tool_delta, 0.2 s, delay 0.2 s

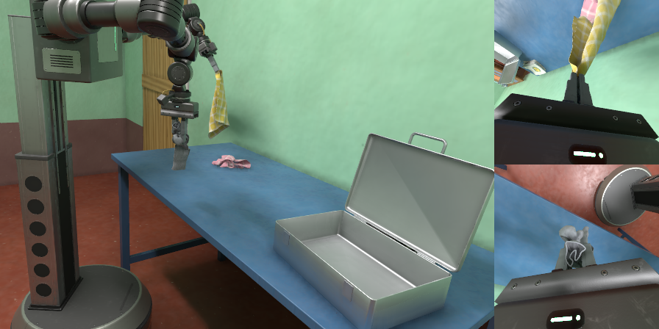R -199 288 1189, 0 100 1, -97 0 25, 16. L -134 91 1774, 52 82 -22, 25 10 96, 2. Base. Camera 541, 2 29 96, 100 -8 0

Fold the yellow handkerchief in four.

R500500500500500500497 L479423488514494510503 B500500500
